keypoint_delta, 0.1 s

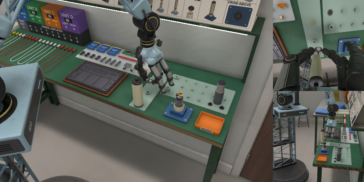R 21 673 844, 2 100 -3, 78 -4 -62, 24, tips 0 -25 176, 30 95 176, 0 22 178, -30 95 177. Base. Camera 773, -4 66 75, 100 6 0

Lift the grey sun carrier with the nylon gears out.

R489543511512499491489500509t500507497i500500500m500488496r500500500 B500500500
